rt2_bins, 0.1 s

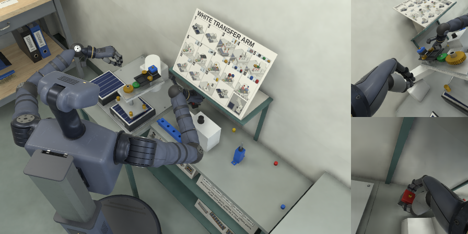R 623 -330 822, 23 1 -97, 54 -83 12, 30, tips 15 23 124, 23 69 125, 6 68 125, -10 41 57, -21 40 52. L 653 82 987, 20 -48 -85, -31 79 -52, 0, tips 11 -40 124, 23 -48 125, 6 -51 125, -10 -41 61, -22 -40 55. Base. Camera -496 -497 2101, 61 15 -78, 22 -98 -2

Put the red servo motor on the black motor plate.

0 126 136 132 128 128 142 213 128 128 128 128 128 128 128 128 128 128 128 128 128 128 128 128 128 128 128 128 128 255 128 128 128 128 128 128 128 128 128 128 128 128 128 128 128 128 128 128
